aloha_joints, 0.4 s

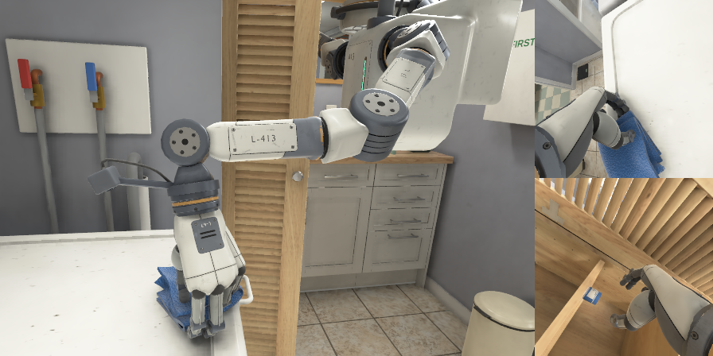R joints -19 121 -48 114 72 69 -75, 399 -345 1170, 99 -3 -12, 3 100 -1, 59, tips 15 10 124, 24 84 126, 6 83 125, -10 40 66, -22 39 59. L joints 49 41 -42 54 39 -94 115, 488 400 964, 12 -30 -95, 38 -87 32, 37, tips 15 -21 124, 24 -72 125, 6 -73 125, -9 -40 66, -21 -39 59. Torso joints 738. Camera 471 789 1256, -19 -95 -26, -98 19 4
[0.858, 0.709, -0.725, 0.938, 0.680, -1.649, 2.004, 0.38, 0.015, -0.021, 0.124, 0.024, -0.072, 0.125, 0.006, -0.073, 0.125, -0.009, -0.040, 0.066, -0.021, -0.039, 0.059, -0.331, 2.108, -0.836, 1.987, 1.257, 1.204, -1.301, 0.61, 0.015, 0.010, 0.124, 0.024, 0.084, 0.126, 0.006, 0.083, 0.125, -0.010, 0.040, 0.066, -0.022, 0.039, 0.059, 0.738]

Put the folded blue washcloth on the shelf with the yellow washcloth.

[0.838, 0.722, -0.682, 0.946, 0.729, -1.624, 1.990, 0.26, 0.015, -0.026, 0.124, 0.024, -0.065, 0.125, 0.006, -0.065, 0.125, -0.009, -0.040, 0.066, -0.021, -0.039, 0.060, -0.331, 2.107, -0.836, 1.987, 1.257, 1.204, -1.301, 0.62, 0.015, 0.009, 0.125, 0.024, 0.083, 0.126, 0.006, 0.084, 0.125, -0.010, 0.040, 0.066, -0.021, 0.039, 0.059, 0.738]
